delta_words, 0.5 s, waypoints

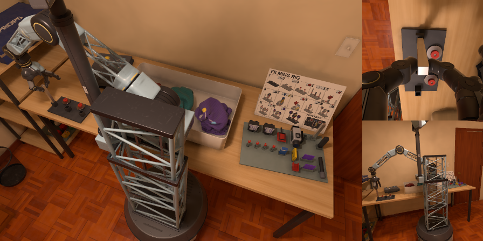R -820 995 1019, 3 100 6, 38 -7 92, 10, tips 0 -18 175, 30 94 176, 0 15 178, -30 95 176. Base. Camera 1181, 0 79 61, 100 0 0

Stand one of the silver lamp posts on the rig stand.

R left 1 down 7 close 10t500512495i500500500m500479491r500500500 B500500500
